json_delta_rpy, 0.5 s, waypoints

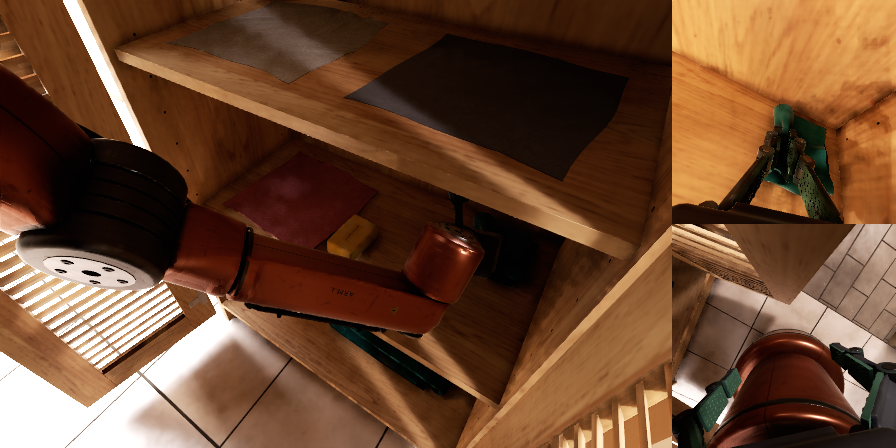R 267 -54 20, 0 0 -100, 0 -100 0, 138. L 670 468 34, 59 55 -60, 76 -63 17, 10. Camera 346 69 550, 10 68 -73, 99 -17 -2

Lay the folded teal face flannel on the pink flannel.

{"right": {"position": {"x": 0.0, "y": -0.1, "z": 0.1}}, "left": {"position": {"x": 1.8, "y": -5.3, "z": 69.8}, "rotation": {"roll": 10.9, "pitch": 0.2, "yaw": 1.2}, "grip": 0.04}}
